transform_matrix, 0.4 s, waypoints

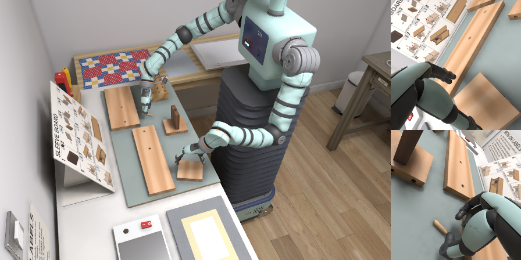R 521 -104 898, 0 0 -100, 52 85 0, 16, tips 14 18 91, 14 58 92, 5 36 63. L 449 282 942, 0 0 -100, -92 40 0, 81, tips 13 11 103, 18 -89 104, 4 -89 106. Base. Camera 746 980 1867, -29 -65 -70, -93 36 5
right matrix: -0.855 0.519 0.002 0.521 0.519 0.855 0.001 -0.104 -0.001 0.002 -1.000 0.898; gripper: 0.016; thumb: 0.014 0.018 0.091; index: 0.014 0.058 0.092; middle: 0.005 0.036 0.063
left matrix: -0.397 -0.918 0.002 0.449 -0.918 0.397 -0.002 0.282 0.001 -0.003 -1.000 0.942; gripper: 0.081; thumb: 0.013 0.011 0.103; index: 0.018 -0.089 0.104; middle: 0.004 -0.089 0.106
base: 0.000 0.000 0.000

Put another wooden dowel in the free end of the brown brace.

right matrix: -0.855 0.519 0.002 0.521 0.519 0.855 0.002 -0.104 -0.001 0.003 -1.000 0.893; gripper: 0.015; thumb: 0.014 0.019 0.090; index: 0.014 0.055 0.092; middle: 0.005 0.036 0.062
left thumb: 0.012 0.011 0.103; middle: 0.004 -0.090 0.106
